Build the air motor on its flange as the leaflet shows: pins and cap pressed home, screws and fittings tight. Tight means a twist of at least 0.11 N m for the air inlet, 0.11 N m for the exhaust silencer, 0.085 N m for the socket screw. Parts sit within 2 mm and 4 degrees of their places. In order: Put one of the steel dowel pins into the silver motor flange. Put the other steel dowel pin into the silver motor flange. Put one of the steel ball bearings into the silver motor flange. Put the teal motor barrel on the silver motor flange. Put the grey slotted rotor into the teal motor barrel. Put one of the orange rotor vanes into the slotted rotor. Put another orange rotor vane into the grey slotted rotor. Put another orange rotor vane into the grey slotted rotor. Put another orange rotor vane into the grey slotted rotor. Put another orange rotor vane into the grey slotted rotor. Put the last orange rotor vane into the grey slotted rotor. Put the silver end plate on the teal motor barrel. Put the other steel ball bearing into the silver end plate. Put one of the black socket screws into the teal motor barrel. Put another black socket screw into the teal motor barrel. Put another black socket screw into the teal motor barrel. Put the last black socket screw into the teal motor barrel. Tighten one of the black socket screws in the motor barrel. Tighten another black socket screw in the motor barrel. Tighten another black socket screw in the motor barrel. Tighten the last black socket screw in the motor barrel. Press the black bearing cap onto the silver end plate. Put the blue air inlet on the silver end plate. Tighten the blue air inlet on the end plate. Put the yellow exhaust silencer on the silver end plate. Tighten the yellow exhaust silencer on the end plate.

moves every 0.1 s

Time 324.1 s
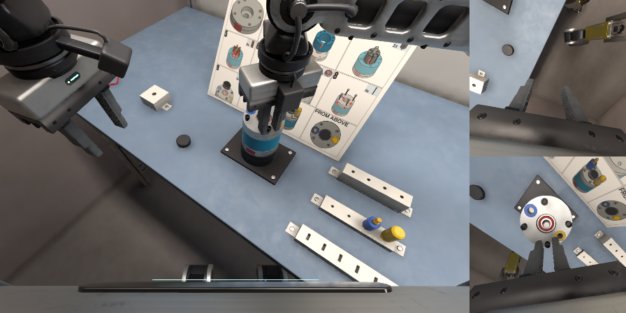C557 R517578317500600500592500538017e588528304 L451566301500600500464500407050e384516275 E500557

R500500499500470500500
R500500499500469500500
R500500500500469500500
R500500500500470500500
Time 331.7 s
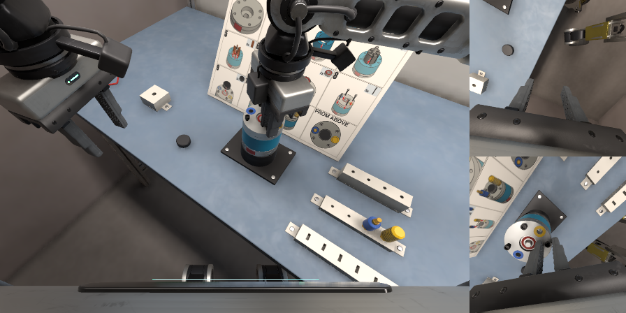C557 R517578316500600500533500406017e588530304 L451566301500600500464500407050e384516275 E500557

R500500500500495500500
R500500500500483500500
R500500500500473500500
R500500500500470500500
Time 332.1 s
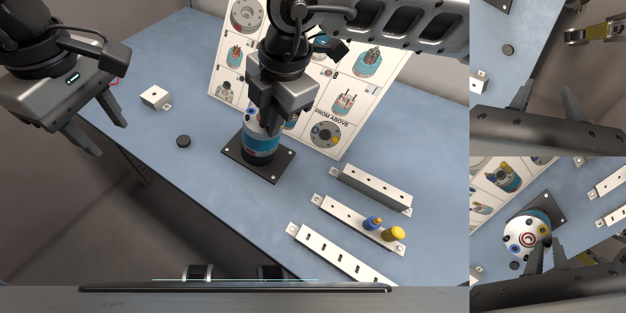C557 R517578317500600500559500419017e588530304 L451566301500600500464500407050e384516275 E500557

R500500500500470500500
R500500500500470500500
R500500500500470500500
R500500500500469500500
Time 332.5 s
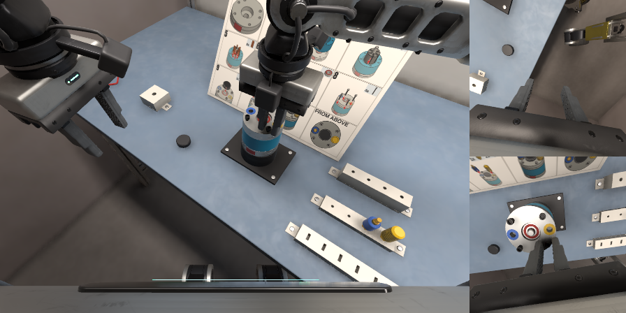C557 R517578317500600500588500453017e588531304 L451566301500600500464500407050e384516275 E500557

R500500500500469500500
R500500500500470500500
R500500500500470500500
R500500500500470500500
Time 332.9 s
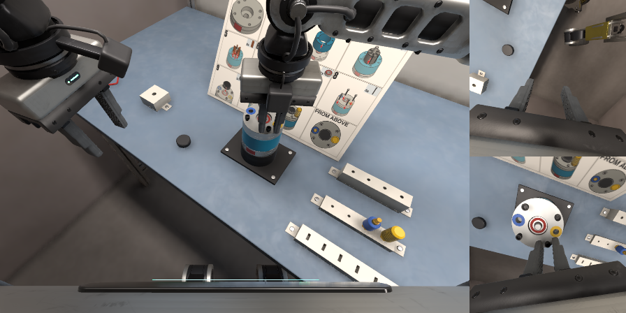C557 R517578317500600500600500498017e588531304 L451566301500600500464500407050e384516275 E500557

R500500500500470500500
R500500500500469500500
R500500500500469500500
R500500500500470500500
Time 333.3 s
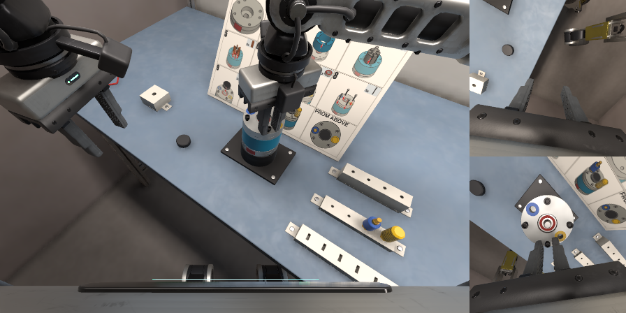C557 R517578317500600500590500543017e588531304 L451566301500600500464500407050e384516275 E500557

R500500500500470500500
R500500500500469500500
R500500500500469500500
R500500500500470500500
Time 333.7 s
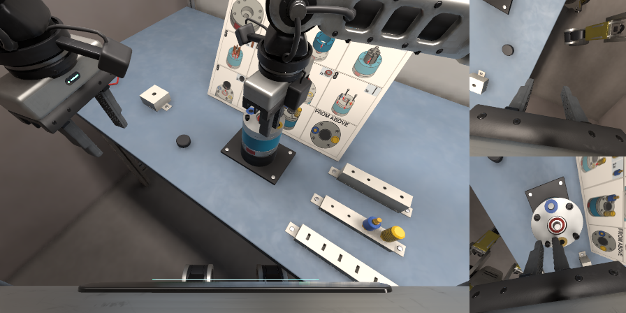C557 R517578317501600500561500579017e588531304 L451566301500600500464500407050e384516275 E500557

R500500500500470500500
R500500500500470500500
R500500500500470500500
R500500500499470500500
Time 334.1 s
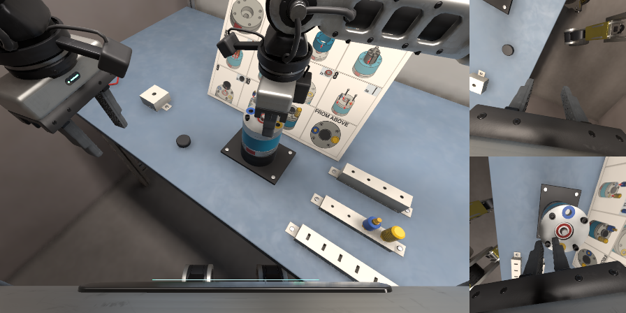C557 R517578316501600500519500598017e588531304 L451566301500600500464500407050e384516275 E500557

R500500500499469500500
R500500500500469500500
R500500500500470500500
R500500500500475500500
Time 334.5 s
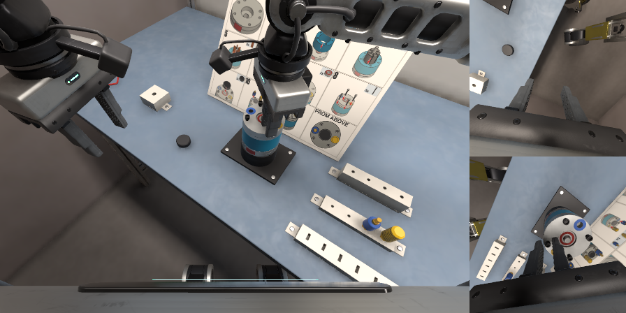C557 R517578316501600500474500597017e588531304 L451566301500600500464500407050e384516275 E500557

R500500500500486500500
hold
hold
hold
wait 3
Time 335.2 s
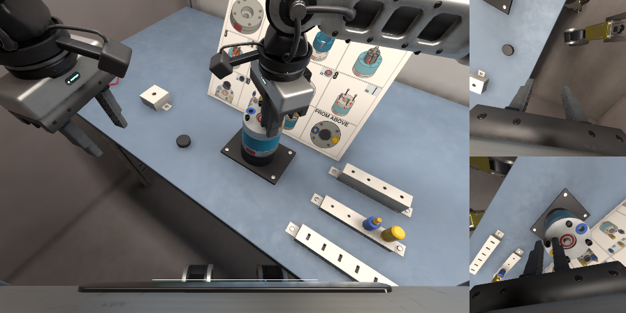C557 R517578316501600500467500594017e588531304 L451566301500600500464500407050e384516275 E500557

R500500500500500500496
hold
R500500500500500500497
hold
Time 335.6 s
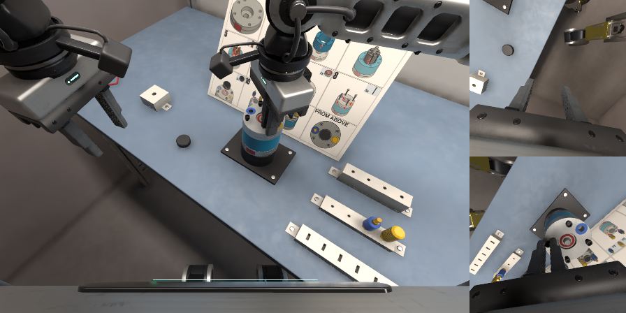C557 R517578316501600500467500594010e588531304 L451566301500600500464500407050e384516275 E500557

R500500500500500500497
hold
hold
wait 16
R500500500500504500500
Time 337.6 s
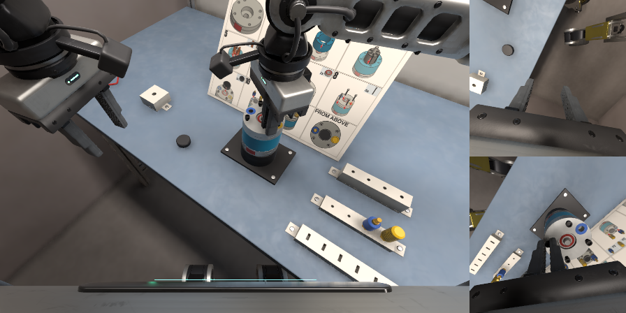C557 R517578316501600500468500595009e588531304 L451566301500600500464500407050e384516275 E500557

R500500500500515500500
R500500500500524500500
R500500500500528500500
R500500500500528500500
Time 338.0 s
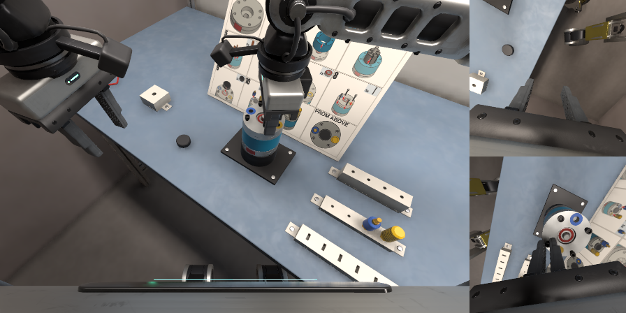C557 R517578317501600500503500600009e588531304 L451566301500600500464500407050e384516275 E500557

R500500500500527500500
R500500500500527500500
R500500500500528500500
R500500500500528500500
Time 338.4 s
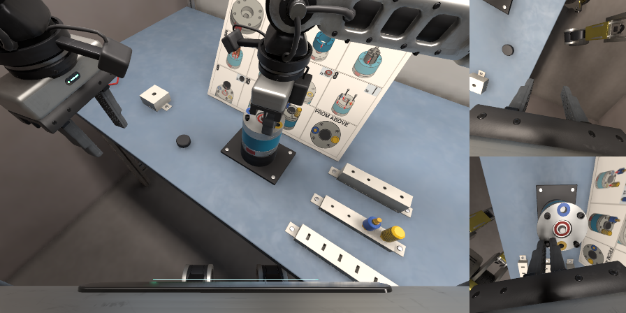C557 R517578317500600500544500590009e588531304 L451566301500600500464500407050e384516275 E500557

R500500500500523500500
R500500500500512500500
hold
hold
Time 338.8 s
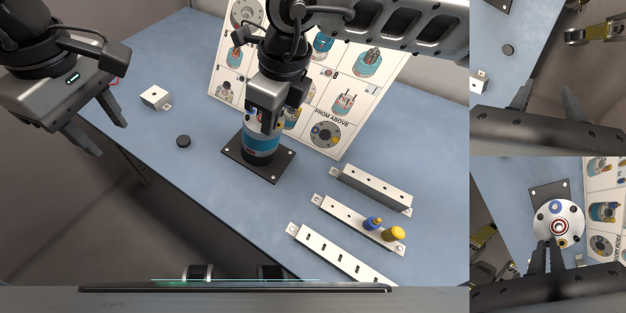C557 R517578317500600500557500582009e588532304 L451566301500600500464500407050e384516275 E500557

R500500500500500500508e499505500
hold
hold
hold
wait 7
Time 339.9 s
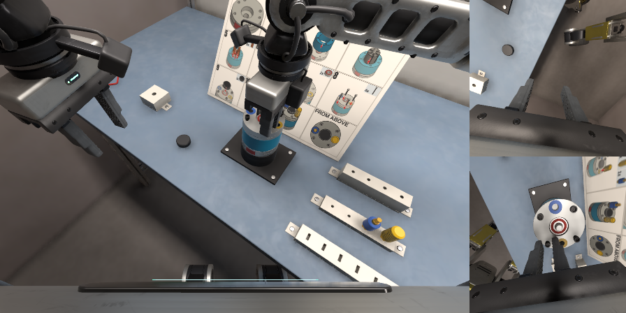C557 R517578317500600500558500582017e587533304 L451566301500600500464500407050e384516275 E500557

R500500500500500500503
R500499500501500501500
R500499500501500501495
R500500500500500500500
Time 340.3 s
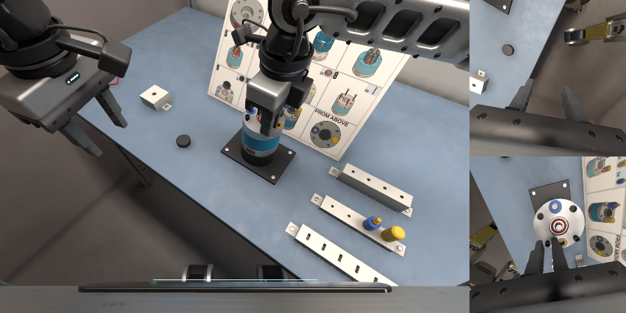C557 R517577316499600500558500582015e588532303 L452565301500600500464500407050e384515275 E500557

hold
hold
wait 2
R500500500500500500496
hold
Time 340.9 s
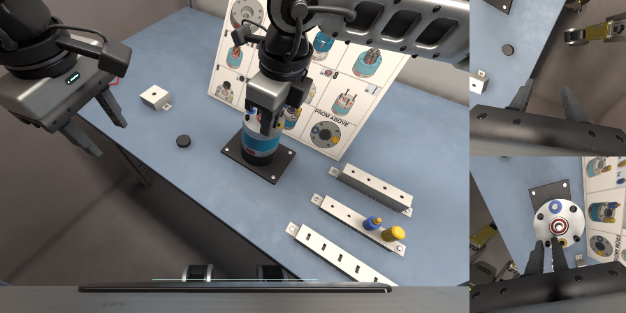C557 R517578317500600500557500582011e588533304 L451566301500600500464500407050e384516275 E500557

hold
R500500500500500500497
hold
hold
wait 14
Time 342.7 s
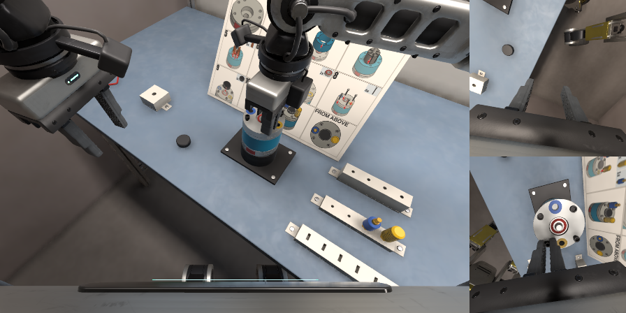C557 R517578317500600500557500582009e588533304 L451566301500600500464500407050e384516275 E500557

R500500500500503500500
R500500500500510500500
R500500500500514500500
R500500500500515500500
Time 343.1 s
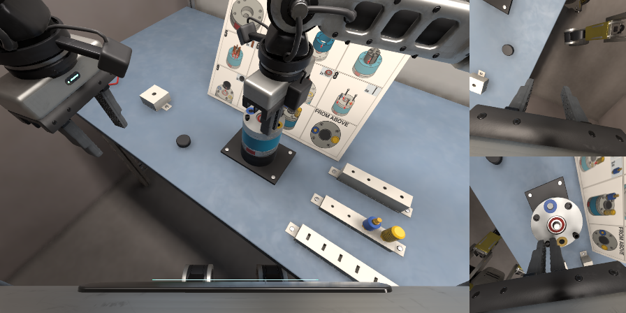C557 R517578317500600500569500572009e588533304 L451566301500600500464500407050e384516275 E500557

R500500500500515500500
R500500500500515500500
R500500500500515500500
R500500500500515500500
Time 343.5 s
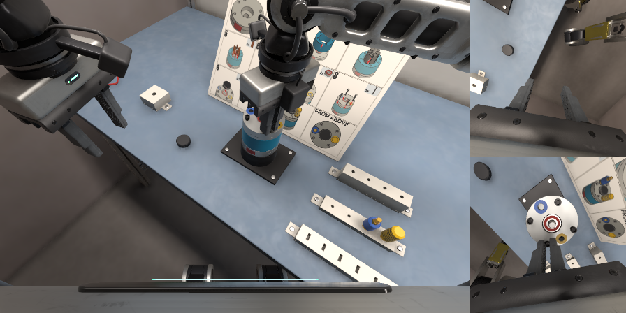C557 R517578317500600500584500554009e588533304 L451566301500600500464500407050e384516275 E500557

R500500500500515500500
R500500500500515500500
R500500500500515500500
R500500500500515500500
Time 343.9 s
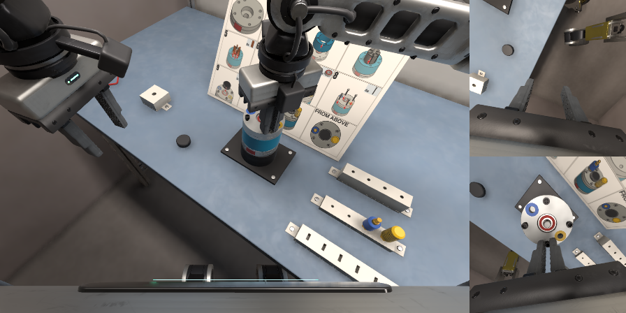C557 R517578317500600500594500533009e588533304 L451566301500600500464500407050e384516275 E500557

R500500500500515500500
R500500500500515500500
R500500500500515500500
R500500500500515500500
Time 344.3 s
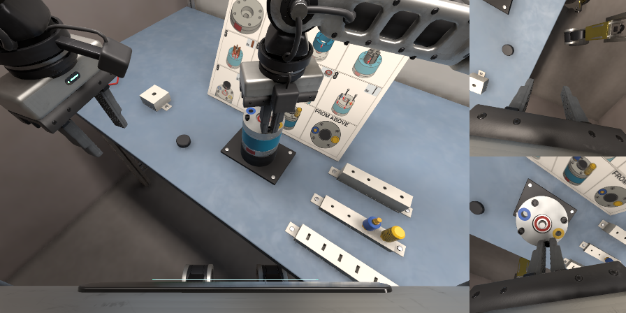C557 R517578317500600500599500511009e588534304 L451566301500600500464500407050e384516275 E500557

R500500500500515500500
R500500500500515500500
R500500500500512500500
hold
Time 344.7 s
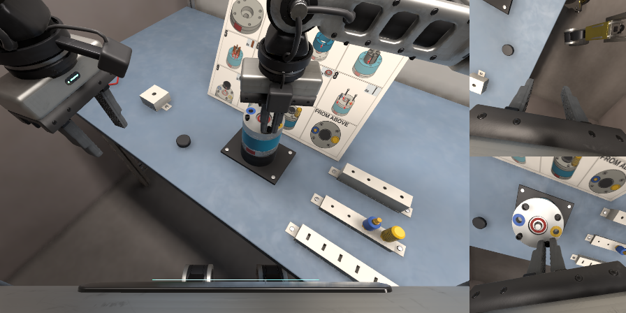C557 R517578317500600500600500491009e587534304 L451566301500600500464500407050e384516275 E500557

hold
R500500500500500500500
hold
R500500500500507500500
R500500500500519500500
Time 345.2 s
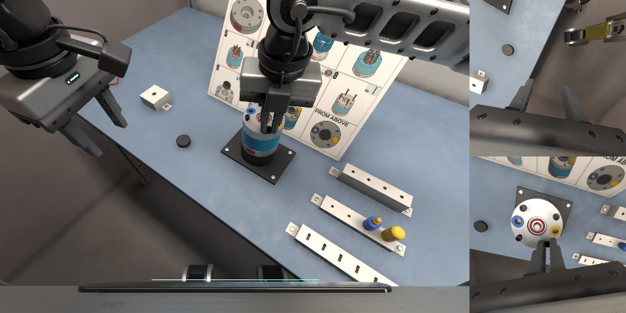C557 R517578317500600500599500483009e587534304 L451566301500600500464500407050e384516275 E500557

R500500500500528500500
R500500500500530500500
R500500500500530500500
R500500500500531500500
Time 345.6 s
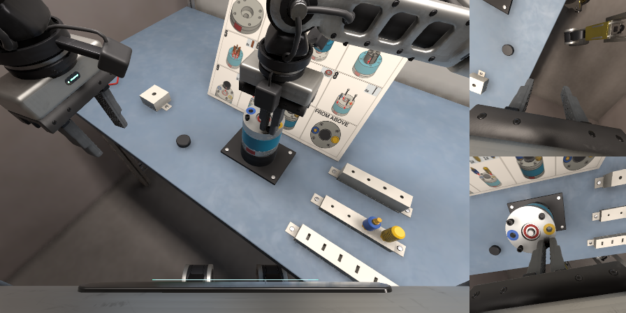C557 R517578317500600500581500441009e587534304 L451566301500600500464500407050e384516275 E500557

R500500500500531500500
R500500500500530501500
R500500500500530501500
R500500500500524500500
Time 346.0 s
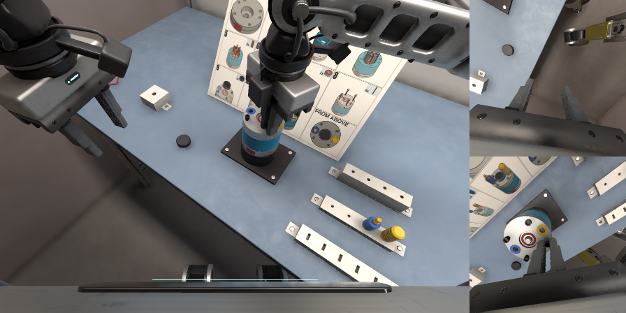C557 R517578317499600500547501412009e588535304 L451566301500600500464500407050e384516275 E500557

hold
hold
R500500500500500500500
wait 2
R500500500500500500507
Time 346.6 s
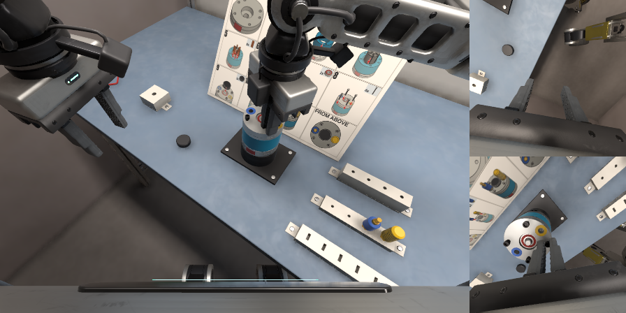C557 R517578316500600500542500409009e587535304 L451566301500600500464500407050e384516275 E500557

hold
hold
hold
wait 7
R500500500500493500500
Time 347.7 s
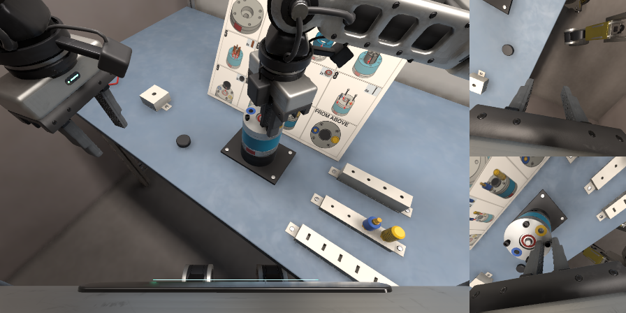C557 R517578316500600500543500410016e587535304 L451566301500600500464500407050e384516275 E500557

R500500500500481500500
R500500500500472500500
R500500500500470500500
R500500500500470500500
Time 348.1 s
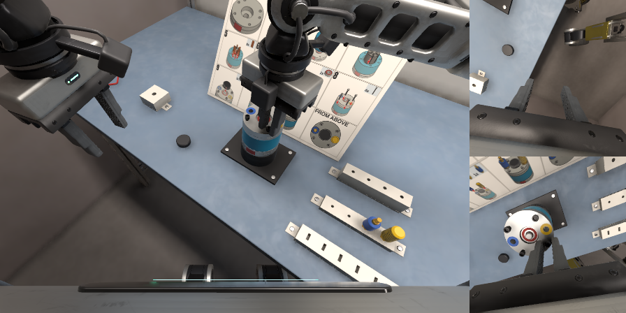C557 R517578316500600500576500435016e587535304 L451566301500600500464500407050e384516275 E500557

R500500500500469500500
R500500500500469500500
R500500500500470500500
R500500500500470500500
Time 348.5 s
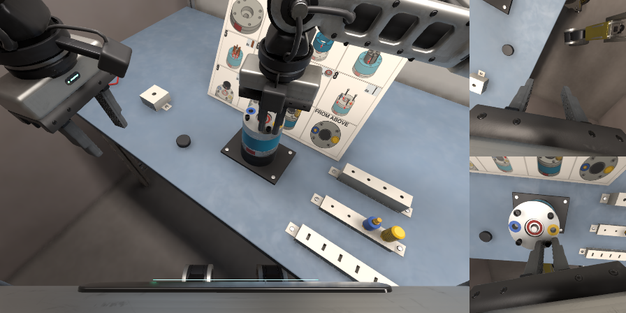C557 R517578316500600500597500476016e587535304 L451566301500600500464500407050e384516275 E500557

R500500500500470500500
R500500500500469500500
R500500500501469500500
R500500500501470500500
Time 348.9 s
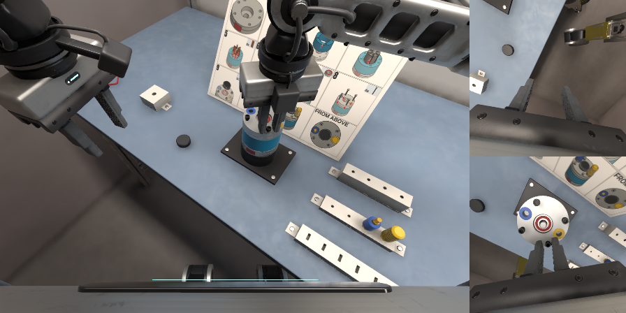C557 R517578317500600500598500522016e588534304 L451566301500600500464500407050e384516275 E500557

R501500500500470500500
R501500500500470500500
R500500500500470500500
R499500500500469500500
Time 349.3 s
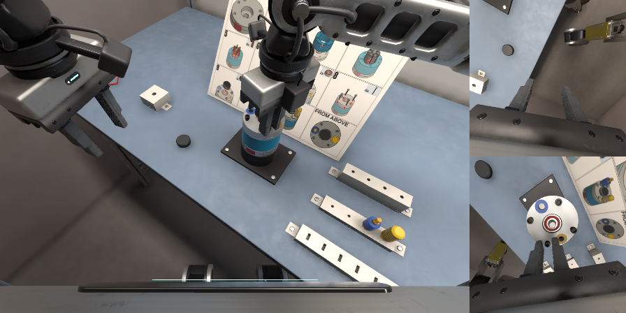C557 R518577316499600500578500563016e588533303 L451565301500600500464500407050e384515275 E500557

R499500500500469500500
R500500500500470500500
R500500500500470500500
R500500500500470500500
